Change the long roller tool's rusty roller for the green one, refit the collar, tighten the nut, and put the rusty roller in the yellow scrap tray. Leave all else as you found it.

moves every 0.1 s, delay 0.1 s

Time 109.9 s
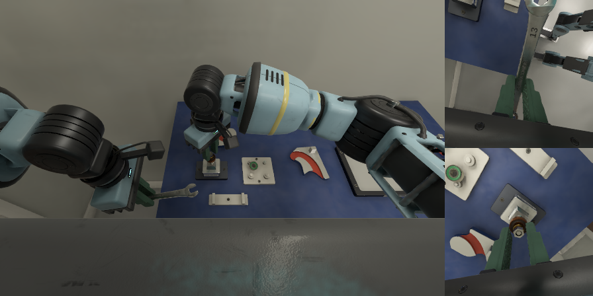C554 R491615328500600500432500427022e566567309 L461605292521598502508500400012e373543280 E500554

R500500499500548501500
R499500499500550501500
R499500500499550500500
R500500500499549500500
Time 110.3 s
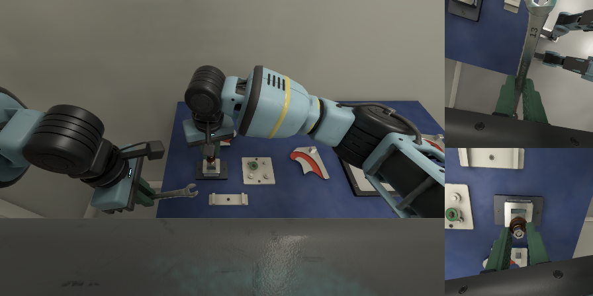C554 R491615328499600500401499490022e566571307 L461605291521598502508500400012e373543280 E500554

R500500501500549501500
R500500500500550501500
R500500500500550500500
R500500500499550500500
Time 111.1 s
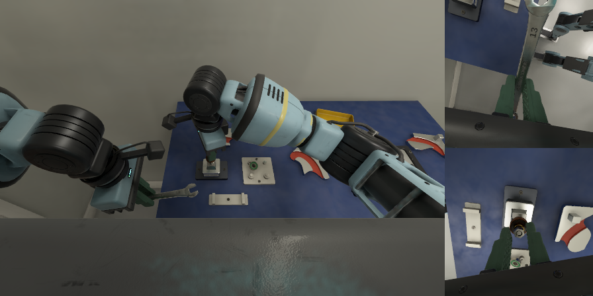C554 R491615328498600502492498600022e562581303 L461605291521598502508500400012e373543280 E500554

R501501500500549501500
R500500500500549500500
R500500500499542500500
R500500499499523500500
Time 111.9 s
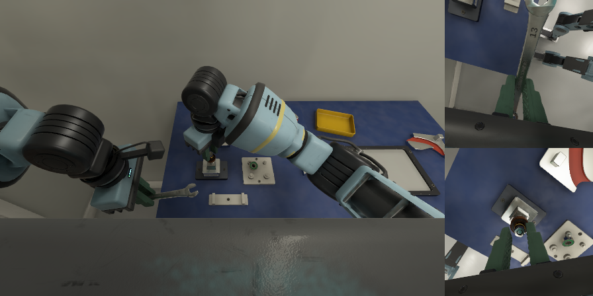C554 R491615328499600502563499578022e559587299 L461605292521598502508500400012e373543280 E500554

R500500500500499500494
hold
R500500500500500500494
hold
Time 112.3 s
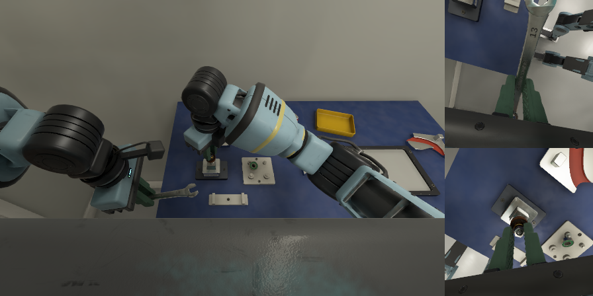C554 R491615328499600502563499578013e559587300 L461605292521598502508500400012e373543280 E500554

hold
hold
R500500500500500500496
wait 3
R499500500500492500504
R499500500500472500500
R500500500501455500500
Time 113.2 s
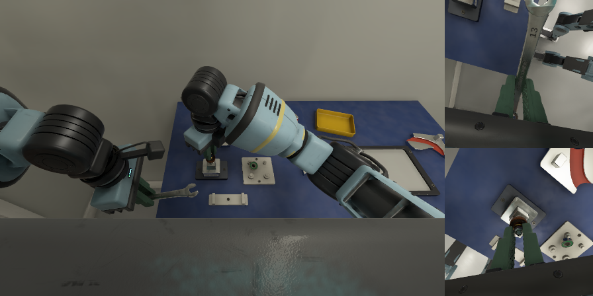C554 R491615328499600502547499588013e560585300 L461605291521598502508500400012e373543280 E500554

R500500500501449500500
R500500500500448499500
R500500500500448499500
R500500500501448500500
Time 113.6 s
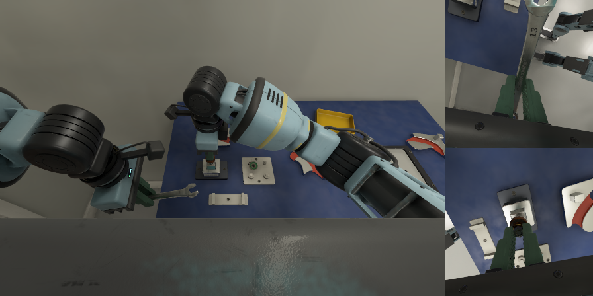C554 R491615328499600501472499596013e563579304 L461605292521598502508500400012e373543280 E500554

R500500500501448500500
R500500500501448499500
R500500500500448499500
R500500500500448500500
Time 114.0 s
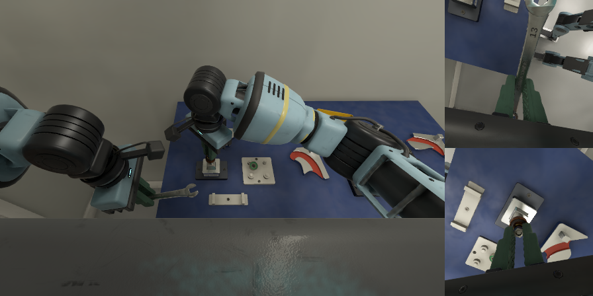C554 R491615328499600501417498556013e565574306 L461605292521598502508500400012e373543280 E500554

R500500500500448500500
R500500500501448500500
R500500500501448500500
R500500500501447500500
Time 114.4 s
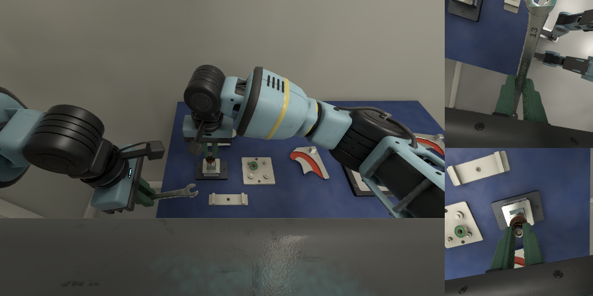C554 R491615328499600500404499472013e566570308 L461605291521598502508500400012e373543280 E500554

R500500500500447499500
R500500500500456499500
R500500500500476500500
hold
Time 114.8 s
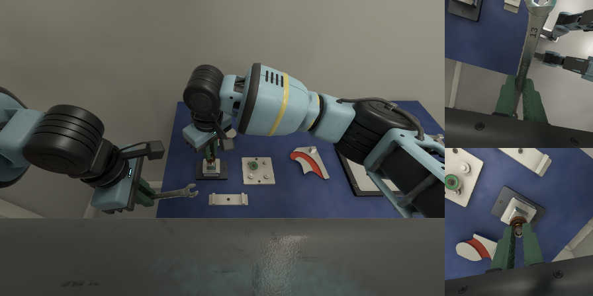C554 R491615328500600500437500422013e566566309 L461605292521598502508500400012e373543280 E500554

hold
R500499500500500500500
R500498500
hold
hold
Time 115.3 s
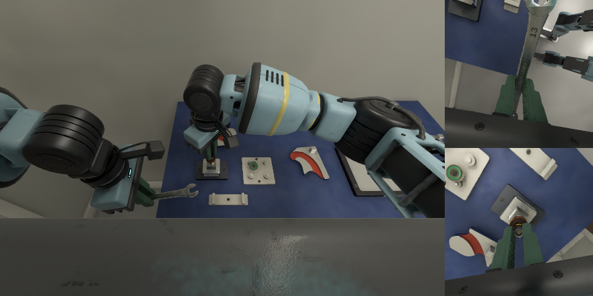C554 R491614328500600500438500422013e566566309 L461605291521598502508500400012e373543280 E500554

hold
hold
R500499500
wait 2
R500499500
R500498500
hold
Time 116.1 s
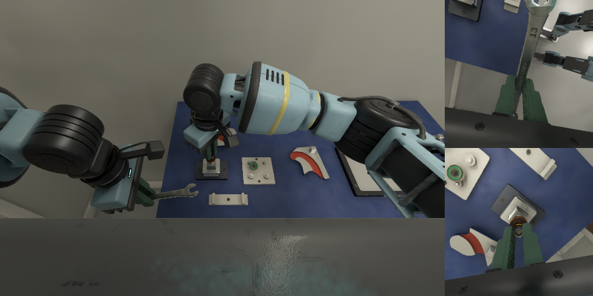C554 R491614328500600500438500422013e566566309 L461605292521598502508500400012e373543280 E500554

hold
R500499500
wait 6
R500500500
R500501500
hold
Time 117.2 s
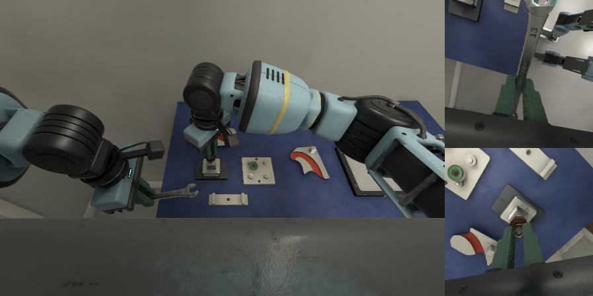C554 R491614328500600500438499422013e566566309 L461605292521598502508500400012e373543280 E500554

R500501500
R500501500
R500502500
hold
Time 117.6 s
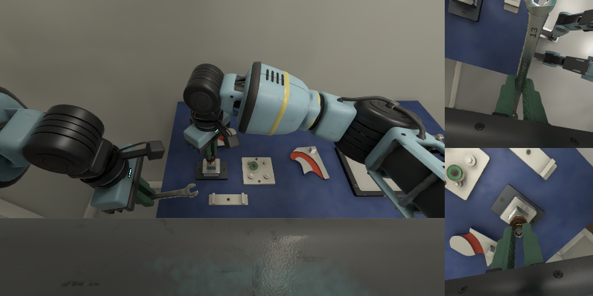C554 R491615328500600500438499422013e566566309 L461605292521598502508500400012e373543280 E500554

hold
R500500500500500500514
R500500500500500500509
hold
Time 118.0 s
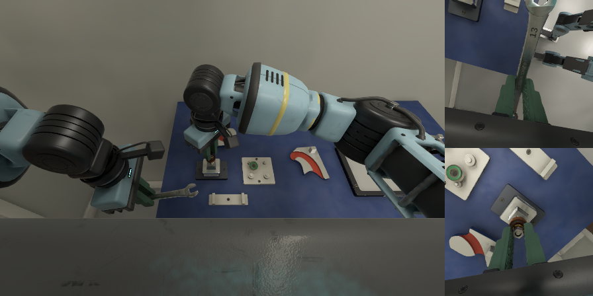C554 R491615328500600500438499422022e566566309 L461605292521598502508500400012e373543280 E500554

hold
hold
R500500500500506500500
R500500500500525500500
R500500500500542500500
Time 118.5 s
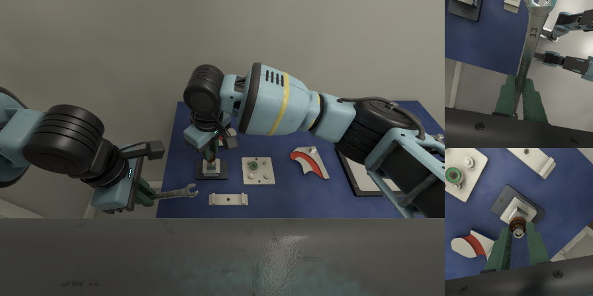C554 R491615328500600500426499433022e566567308 L461605292521598502508500400012e373543280 E500554

R500500499500548501500
R499500499500549501500
R500500500499550500500
R500500501499550500500
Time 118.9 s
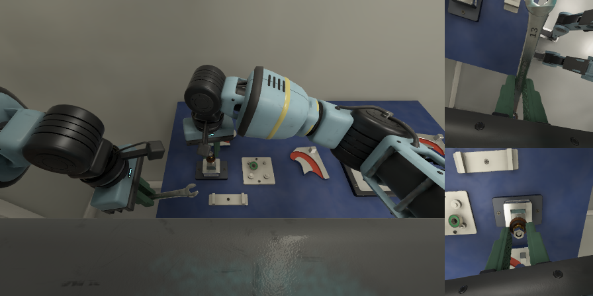C554 R491615328498600500400498500022e566572307 L461605291521598502508500400012e373543280 E500554

R500500501500550501500
R500500500500550501500
R500500499499549500500
R500501500500549500500
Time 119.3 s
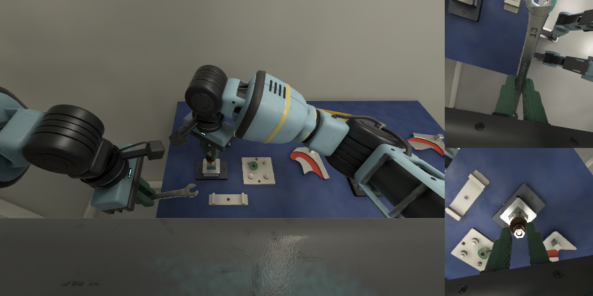C554 R491615328498600500427498568022e564577305 L461605291521598502508500400012e373543280 E500554

R500501501500550500500
R499500500500550501500
R500500500499549500500
R500500500499549500500
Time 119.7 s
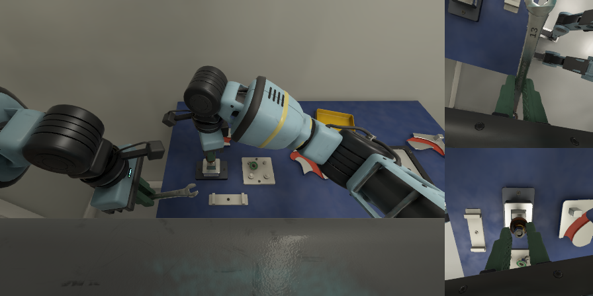C554 R491615328498600502493498600022e562582302 L461605291521598502508500400012e373543280 E500554

R500500500500550501500
R500500500500550501500
R501500500500540500500
R500500500500520500500
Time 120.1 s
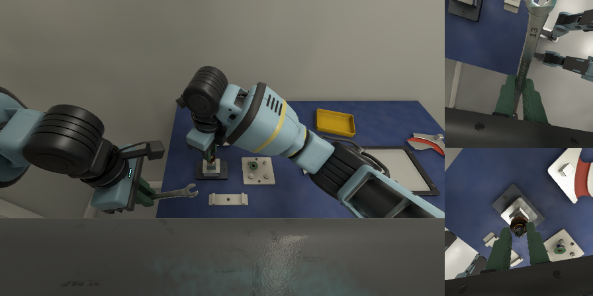C554 R491615328499600502559499581022e559587299 L461605291521598502508500400012e373543280 E500554

hold
R500500500500500500500
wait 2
R500500500500500500494
hold
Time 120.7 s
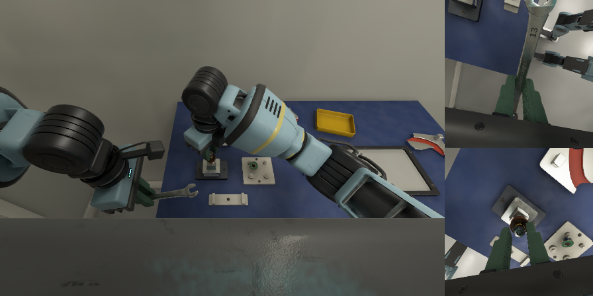C554 R491615328499600503562499578020e558588299 L461605292521598502508500400012e373543280 E500554

hold
R500500500500500500494
hold
R500500500500500500496
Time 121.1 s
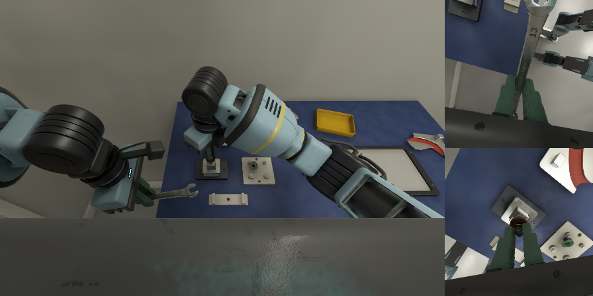C554 R491615328499600503563499578013e558588299 L461605292521598502508500400012e373543280 E500554

hold
R500500500500500500496
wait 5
R500500500500490500500
R500500500500470499500
R500500500500454499500
R500500500500449500500
